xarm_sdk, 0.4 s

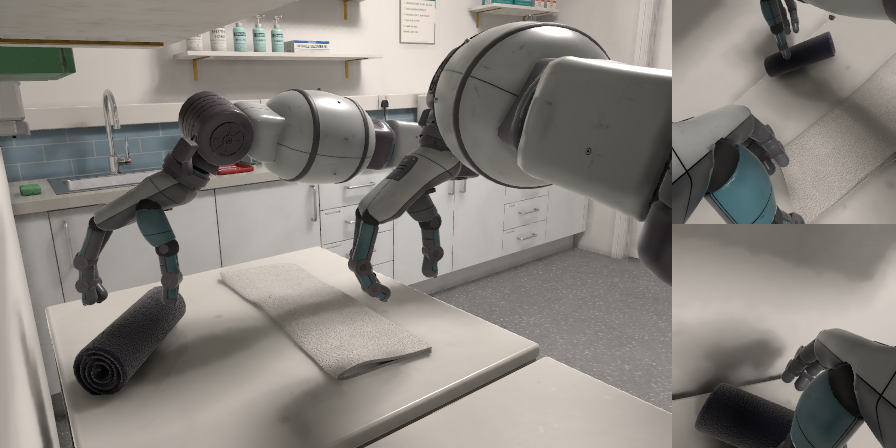R 998 232 948, -1 20 -98, 100 8 1, 90, tips 21 3 153, 30 113 155, 6 113 155. L 635 160 961, -12 -7 -99, -82 -56 14, 60, tips 21 -18 153, 30 -98 155, 5 -98 155. Camera 590 792 1200, 20 -95 -26, -98 -20 -3
right.set_servo_cartesian([998.4, 231.8, 947.5, 179.6, -11.8, 94.8])
right.set_gripper_position(642)
right.move_thumb(21.2, 2.9, 153.3)
right.move_index(29.9, 113.2, 154.7)
right.move_middle(5.7, 113.2, 154.6)
left.set_servo_cartesian([635.0, 159.9, 961.5, 171.7, 0.6, -55.8])
left.set_gripper_position(431)
left.move_thumb(21.1, -17.6, 153.0)
left.move_index(29.8, -98.1, 154.6)
left.move_middle(5.5, -98.5, 154.6)

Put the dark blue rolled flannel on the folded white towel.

right.set_servo_cartesian([1000.5, 228.2, 896.4, 179.7, -11.9, 96.3])
right.move_thumb(21.2, 3.2, 153.3)
right.move_index(29.8, 112.7, 154.7)
right.move_middle(5.8, 112.7, 154.6)
left.set_servo_cartesian([635.2, 159.7, 961.6, 171.7, 0.6, -55.8])
left.set_gripper_position(433)
left.move_thumb(21.2, -17.5, 153.0)
left.move_index(29.8, -98.6, 154.6)
left.move_middle(5.5, -98.6, 154.5)
